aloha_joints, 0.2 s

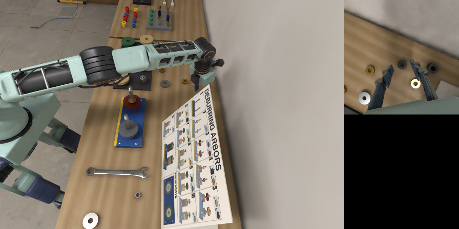R joints -19 72 42 40 -38 63 -8, 657 421 51, 15 19 -97, 79 -61 0, 58. Torso joints 329. Base. Camera 600 -221 758, -6 56 -83, 97 23 9
[-0.335, 1.255, 0.726, 0.695, -0.670, 1.104, -0.135, 0.42, 0.329, 0.000, 0.000, 0.000]

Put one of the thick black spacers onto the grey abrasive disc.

[-0.344, 1.290, 0.716, 0.675, -0.672, 1.082, -0.142, 0.42, 0.330, 0.000, 0.000, 0.000]
